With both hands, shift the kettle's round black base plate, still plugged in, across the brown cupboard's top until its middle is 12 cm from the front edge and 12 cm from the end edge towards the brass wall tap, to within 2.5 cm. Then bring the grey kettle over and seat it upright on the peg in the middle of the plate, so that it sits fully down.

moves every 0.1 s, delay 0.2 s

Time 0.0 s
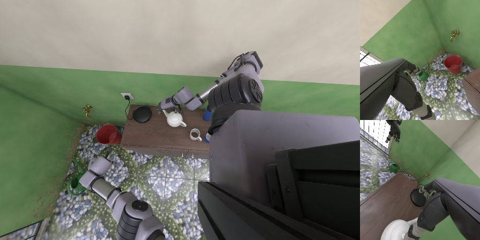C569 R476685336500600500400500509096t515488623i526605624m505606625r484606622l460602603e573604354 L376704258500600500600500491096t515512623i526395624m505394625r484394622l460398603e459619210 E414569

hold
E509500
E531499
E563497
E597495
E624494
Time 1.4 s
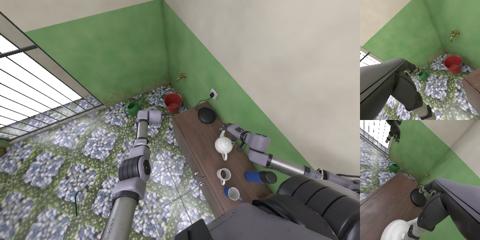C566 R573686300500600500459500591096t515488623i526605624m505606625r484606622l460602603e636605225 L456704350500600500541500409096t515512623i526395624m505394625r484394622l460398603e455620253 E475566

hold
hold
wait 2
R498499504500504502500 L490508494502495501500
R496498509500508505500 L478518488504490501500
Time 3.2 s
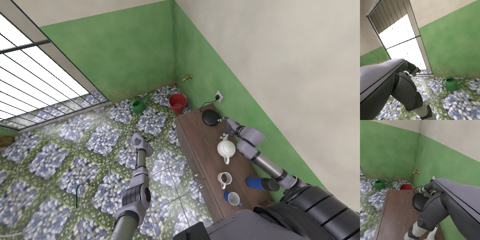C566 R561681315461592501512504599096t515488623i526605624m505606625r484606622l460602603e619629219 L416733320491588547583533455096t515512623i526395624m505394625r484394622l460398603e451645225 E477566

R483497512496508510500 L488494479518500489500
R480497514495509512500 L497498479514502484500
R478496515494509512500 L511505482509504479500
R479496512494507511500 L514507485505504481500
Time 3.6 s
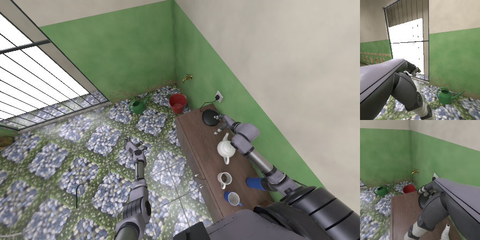C566 R554680320447585502524513596096t515488623i526605624m505606625r484606622l460602603e610637222 L409732310500572569589532467096t515512623i526395624m505394625r484394622l460398603e452650213 E477566

R484497509495505508500 L512504493502503487500e491503482
R487498508496504507500 L508501498501502493500e486502487
R486498507497504507500 L501497501e490501492
R491498504498503505500
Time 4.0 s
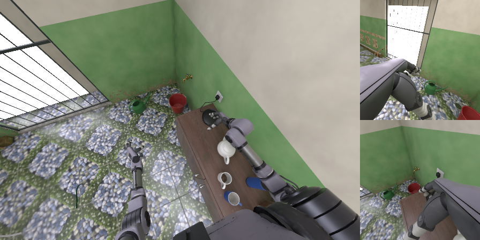C566 R544678326433575501531526591096t515488623i526605624m505606625r484606622l460602603e600644227 L415734304522564574593510464096t515512623i526395624m505394625r484394622l460398603e449653202 E477566

R497499502
hold
hold
R499501500499500500500 L501498502501501499500
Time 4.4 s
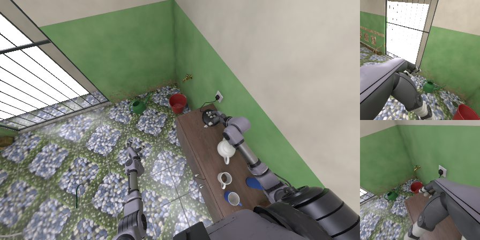C566 R541677328429570502533531589096t515488623i526605624m505606625r484606622l460602603e597645228 L415734304523563574593509463096t515512623i526395624m505394625r484394622l460398603e448653202 E477566

R496503503497502502500 L508486512507504494500
R492506506495503504500 L515471523513506487500
R488508508493504506500 L521460528516509483500
R485510509491506508500 L526453528517512480500
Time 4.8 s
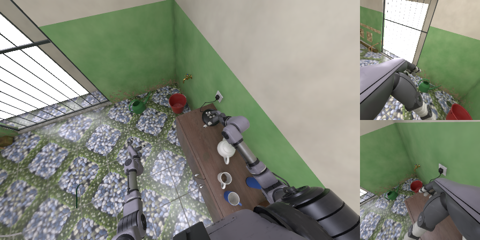C566 R539678329427569501534534588096t515488623i526605624m505606625r484606622l460602603e596646228 L418729308530556577592506460096t515512623i526395624m505394625r484394622l460398603e447653202 E477566

R481510509490506509500 L527452524515514478500
R478510508489505509500 L525454518512515477500
R475508508489505509500 L524457512508516477500
R474507508489504508500 L523461507504517477500
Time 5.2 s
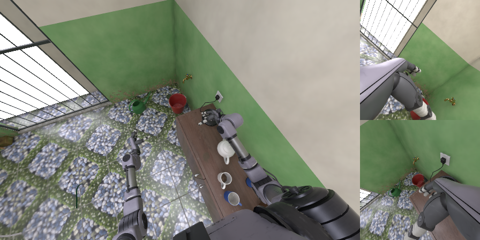C566 R532682332419559498535550579096t515488623i526605624m505606625r484606622l460602603e588649233 L430708319557525578582489444096t515512623i526395624m505394625r484394622l460398603e448653202 E477566

R472505507488504509500 L522466503499517478500
R470503506488503509500 L520469500495517479500
R469502505489502509500 L518474496491516480500
R466500505489502509500 L515478494487515481500
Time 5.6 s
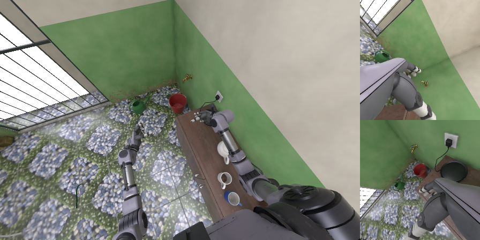C566 R520684336412546494531568567096t515488623i526605624m505606625r484606622l460602603e576652240 L441691321578500562558466426096t515512623i526395624m505394625r484394622l460398603e448653203 E477566

R465498504488501509500 L513481492483513482500
R465496503489500509500 L511484490480511484500
R466495502490500509500 L508488488477509487500
R466494501490500508500 L504491487475507489500
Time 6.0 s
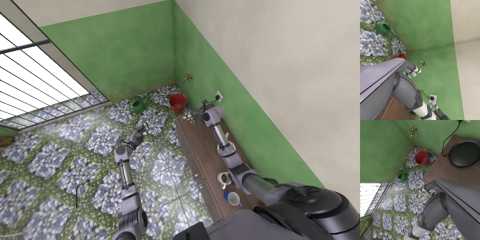C566 R505684338406532489522582553096t515488623i526605624m505606625r484606622l460602603e565652247 L448681318587488547530437428096t515512623i526395624m505394625r484394622l460398603e448653204 E477566

R469493501491499507500 L501493487476504491500
R475493500492499505500 L499495489479501493500
R482495499494499504500 L499497491483500495500
R487496500496499503500 L498498493488500498500
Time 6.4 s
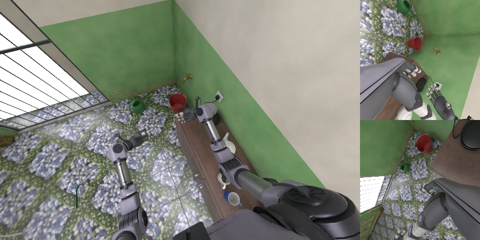C566 R491680338403519485511590541096t515488623i526605624m505606625r484606622l460602603e555651252 L449678312589491544513412454096t515512623i526395624m505394625r484394622l460398603e448652205 E477566

R493498500 L499499496493500499500
hold
R500500500
hold
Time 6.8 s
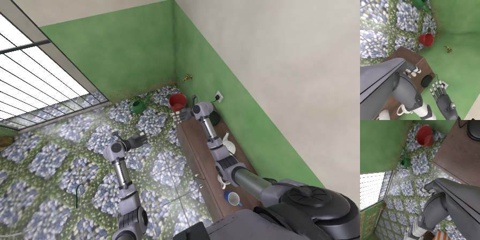C566 R486679338402514483507593537096t515488623i526605624m505606625r484606622l460602603e551650255 L449677310589495546511406469096t515512623i526395624m505394625r484394622l460398603e448652205 E477566

hold
B501502496
B504505489
B508509481
B512513472
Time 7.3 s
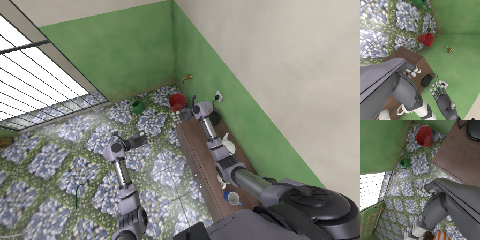C566 R486679338402514483507593537096t515488623i526605624m505606625r484606622l460602603e551650255 L449677310589495546510406469096t515512623i526395624m505394625r484394622l460398603e448652206 E477566

B515517464
B518521456
B521524450
B524526443
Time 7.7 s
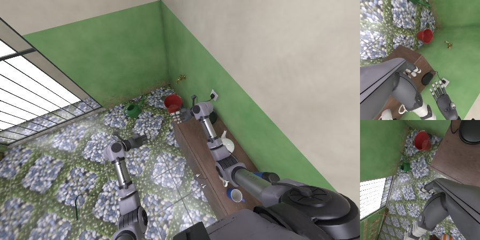C566 R486679338402514483507593537096t515488623i526605624m505606625r484606622l460602603e551650255 L449677310589495546510406468096t515512623i526395624m505394625r484394622l460398603e450652204 E477566

B527528437
L500500500 B529531431
B531533428
B533535424
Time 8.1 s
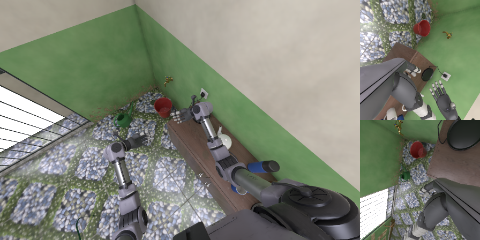C566 R486679338402515483507593537096t515488623i526605624m505606625r484606622l460602603e551650255 L449677310589494546510406468096t515512623i526395624m505394625r484394622l460398603e450652203 E477566

B534536420
B534536419
B535536418
B536537416
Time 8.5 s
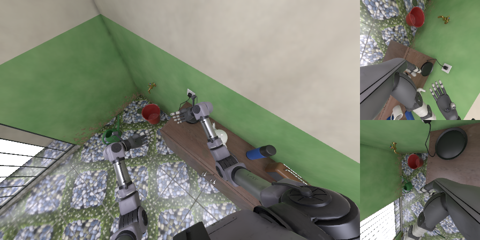C566 R486679338402514483507593537096t515488623i526605624m505606625r484606622l460602603e551650256 L449677310589495546511406468096t515512623i526395624m505394625r484394622l460398603e451652203 E477566

B536537417
B534536421
B533535423
B532534425
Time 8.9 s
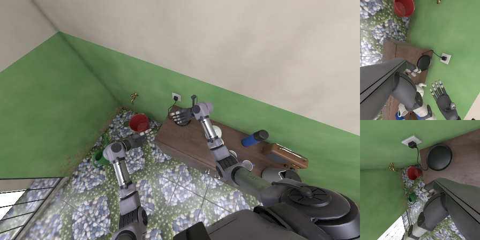C566 R486679338402514483507593537096t515488623i526605624m505606625r484606622l460602603e551650256 L449677310589494546510406468096t515512623i526395624m505394625r484394622l460398603e451652203 E477566

B529531431
B527529435
B525527440
B522525446
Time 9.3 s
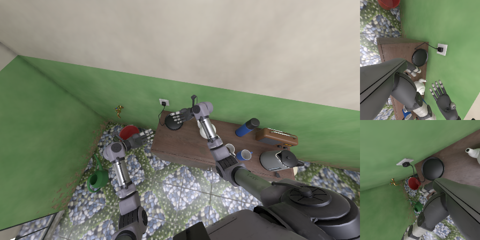C566 R486679338402514483507593537096t515488623i526605624m505606625r484606622l460602603e551650255 L449677310589494546510406468096t515512623i526395624m505394625r484394622l460398603e450652203 E477566

B519522454
B516518462
B513515468
B510511476
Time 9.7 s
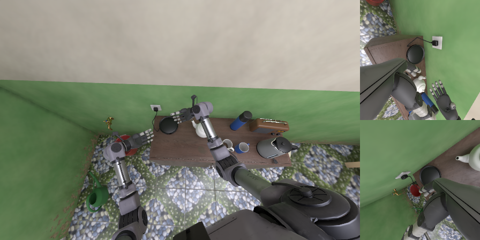C566 R486679338402514483507593537096t515488623i526605624m505606625r484606622l460602603e551650255 L449677310589495546510406468096t515512623i526395624m505394625r484394622l460398603e449652204 E477566

B506506486
B502503494
hold
hold
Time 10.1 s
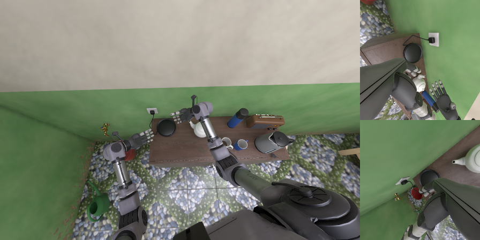C566 R486679338402514483507593537096t515488623i526605624m505606625r484606622l460602603e551650255 L449677310589495546511406468096t515512623i526395624m505394625r484394622l460398603e448652205 E477566

hold
hold
hold
Lt503498501i500498499
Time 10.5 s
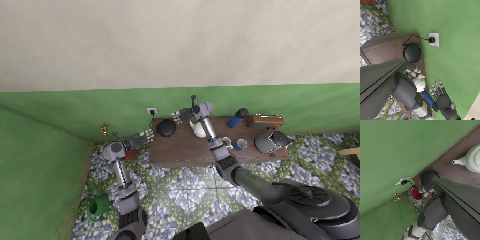C566 R486679338402514483507593537096t515488623i526605624m505606625r484606622l460602603e551650255 L449677310589495546511406469096t515512623i526395624m505394625r484394622l460398603e448652205 E477566

Lt530479502i501490496m500493499r500498499
Lt555449491i503474485m500482496r499488496l499496498
Lt554422471i504467477m500469489r498480491l498490493
Lt519413454i503473478m500464480r497468480l496484486
Lt489434461m500477485l496484485
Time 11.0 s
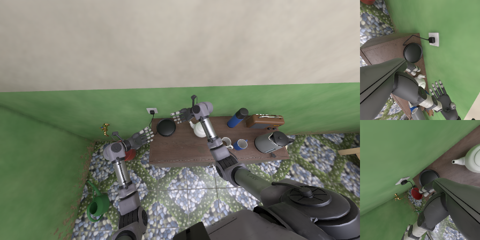C566 R486679338402514483507593537096t515488623i526605624m505606625r484606622l460602603e551650255 L449677310589495546511406469091t547492625i527384620m505385624r483390620l460397603e448652205 E477566

Lt479464479m500488490l497488487
Lt485487494i500497496m500495496r499494494l499494493
Lt491494498i500498497m500496497
Rt504502501i500502499 Li500499499m500498498
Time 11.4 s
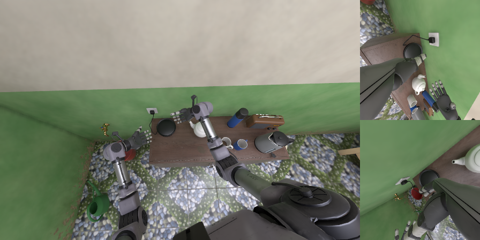C566 R486679338402514483507593537096t515488623i526605624m505606625r484606622l460602603e551650255 L449677310589495546511406469030t562400576i530359600m505350605r480358601l456380588e448652205 E477566

Rt531521502i501510496m500507499r500502499 Li500499499r500498498
Rt555551491i503526485m500518496r499512496l499504498 Lt501500499
Rt553578471i504533477m500531489r498520491l498510493 Lt500500499i500499498
Rt519587454i503527478m500536480r497532480l496516486
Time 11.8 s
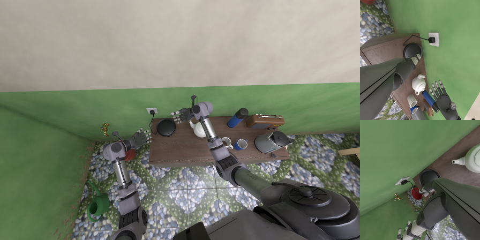C566 R486679338402514483507593537096t525493625i526607624m505608625r484607622l460602603e551650255 L449677310589495546511406469028t556396575i530359600m505347603r480355597l456380589e448652205 E477566

Rt488566461m500523485l496516485 Li500499499
Rm500512490l497512487 Li500499499
Rt488512494i500503496m500505495r499506494l499506493
Rt494505498i500502497m500504496 Li500499498
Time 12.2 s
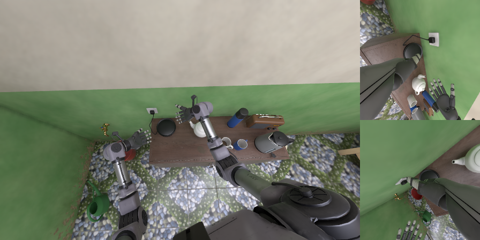C566 R486679338402514483507593537039t573589582i530640602m505647608r481639604l457616593e551650255 L449677310589495546511406469027t556396574i530360601m505347602r480354597l456380589e448652205 E477566

R500501500t494504498 L500501500
R500505500r500501499e500505500 L500505500i500498497e500505500
R500511500r500501499e500512500 L500511500i500499499e500512500
R500518500r500501498e500518500 L500517500i500499499e500518500
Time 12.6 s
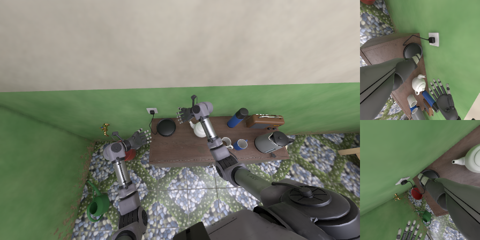C566 R486679338402514483507593537029t559603575i530640601m505653602r480645598l456620589e551650255 L449677310589495546511406469027t556396574i530360601m505347602r480354597l456380589e448652205 E477566

R500522500e500520500 L500522500i500499499e500520500
R500527500e500521500 L500527500i500499498e500521500
R500524500r500501498e500521500 L500524500i500498497e500521500
R500521500e500522500 L500521500e500521500
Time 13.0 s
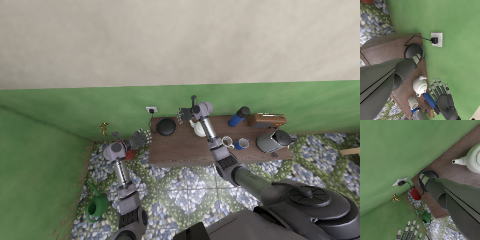C566 R486680338402514483507593537027t556604574i530640601m505653602r480644599l456619589e551650255 L449678310589495546511406469028t556396574i530359600m505347602r480354597l456380589e448652205 E477566

R500519500e500521500 L500519500e500521500
R500521500e500521500 L500521500e500521500
R500521500r500503497e500521500 L500521500e500521500
R500520500e500521500 L500521500e500521500
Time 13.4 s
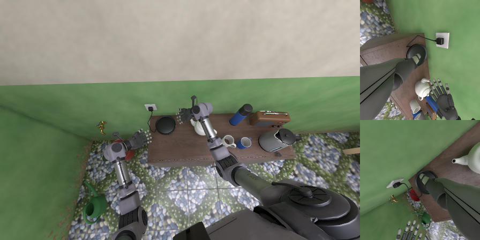C566 R486680338402514483507593537027t556604574i530640601m505653602r480643601l456619589e551650255 L449679310589495546511406468027t556396574i530360601m505347602r480354597l456380588e448652205 E477566

R500522500r500503497e500522500 L500522500e500522500
R500521500r500502497e500521500 L500521500e500521500
R500521500e500521500 L500521500e500520500
R500520500e500521500 L500520500e500521500
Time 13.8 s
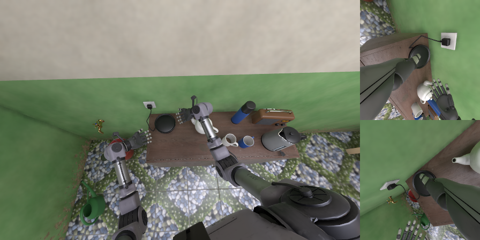C566 R486680338402514483507593537027t556604574i530640601m505653602r480645597l456619589e551650255 L449679310589495546511406468027t556396574i530360601m505347602r480354597l456380588e448652206 E477566

R500520500r500501498e500521500 L500520500e500521500
R500520500r500501498e500521500 L500520500e500521500
R500517500r500502497e500521500 L500517500e500521500
R500511500r500502497e500517500 L500511500e501517499
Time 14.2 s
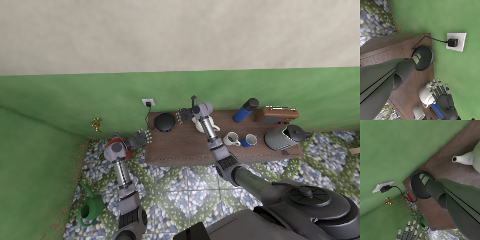C566 R486680338402514483507593537027t556604574i530640601m505653602r480644599l456619589e551650255 L449679310589495546511406469027t556396574i530360601m505347602r480354597l456380588e448652206 E477566

hold
hold
hold
hold
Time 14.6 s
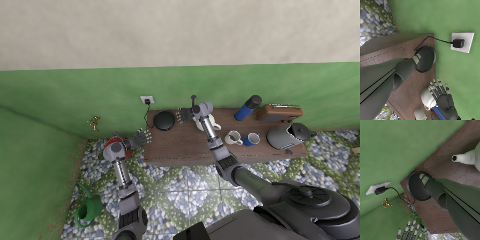C566 R486678338402514483507593537027t555604574i530640601m505653602r480642601l456620589e551650255 L449677310589495546511406469027t556396574i530360601m505347602r480354597l456380588e448652205 E477566

hold
R498507509501499499500 L504507507500498499500
R496514519501498497500 L509514514500495498500
R494521529502497496500 L514521522501492498500
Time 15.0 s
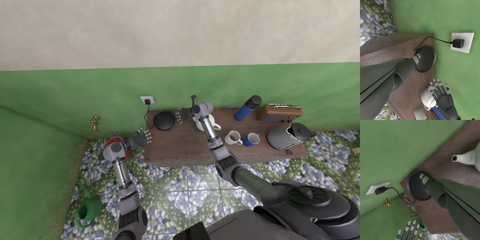C566 R486679338403515483507593537027t555604574i530640601m505653602r480642601l456620589e551650255 L449677310588494546511406469027t556396574i530360601m505347602r480354597l456380588e448652205 E477566

R492528533502497495500 L516527525501491498500
R493531526502498496500 L513530519500493498500
R496531515502499497500 L507529511500496499500
R498527504 L502525503
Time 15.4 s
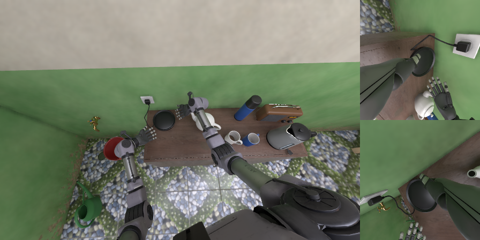C566 R483689350404520479510591540027t556604574i530640601m505653602r480642601l456620589e545644268 L455687319583491555510406468027t556396574i530360601m505347602r480354597l456380588e454651210 E477566

R499520500 L501519501
R500510501 L500510501l500498498
R500503501
Ll500500499
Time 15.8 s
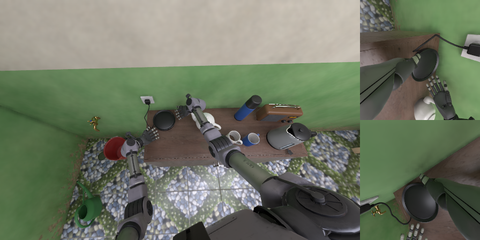C566 R482699353405522479511590541027t556604574i530640601m505653602r480642601l456620589e542638276 L456697321582490557510406468027t556396574i530360601m505347602r480354597l456379587e453650214 E477566

Ll500499499
L500500501
R495500500 L500499508
R490500501499500499500 L499499516500499500500l500499499
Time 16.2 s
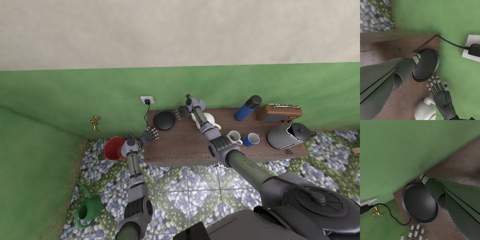C566 R482700353405522479512590541027t556604574i530640601m505653602r480642601l456620589e542638276 L456697321582490557511406469027t556396574i530360601m505347602r480354597l456378585e453650215 E477566

R488499502 L497499517
R489499502 L498500514
R492501499 L500501508
R494501497 L501500505
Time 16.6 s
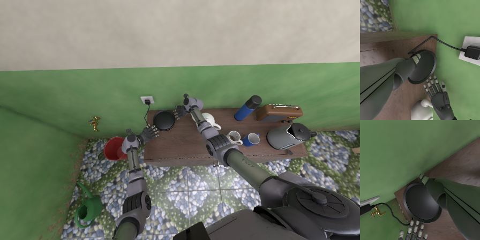C566 R478700353405523479513591540027t556604574i530640601m505653602r480642601l456620589e539637277 L455697327581490558511406469027t556396574i530360601m505347602r480354597l455377584e452648220 E477566

R498500492499501502500 L499500501500502500500
R501500486498502504500r500502497 L496500497499505501500
R504500476497502506500 L493500493499508502500
R507500469497503508500r500502497 L492501490499511503500
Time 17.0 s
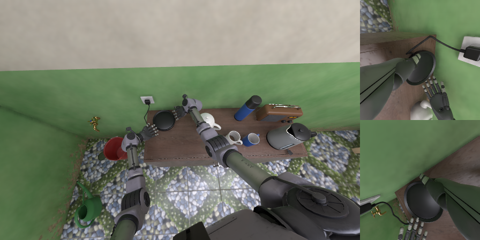C566 R477699351404521480512591540028t556604574i530640601m505654601r480644599l456620589e539639274 L454697328583492555511405469028t556396574i530360601m505347602r480354597l455377584e450646223 E477566

R509500461496505510500m500499502r500502496 L490501488499513504500
R510500456495505511500r500502496 L490500488499514505500
R509500452495505512500r500502495 L491500488499515505500
R508499453496505512500m500497503r500503496 L493501489499515505500
